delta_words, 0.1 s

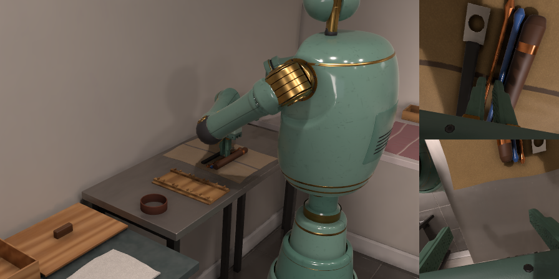R 255 746 1927, 0 100 0, -80 0 60, 110. L 83 845 1843, 0 100 0, 80 0 -60, 12. Base. Camera 1728, 1 40 92, 100 -3 0

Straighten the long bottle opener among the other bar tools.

R left 2 down 5 near 9 close 10 L up 18 B500500500
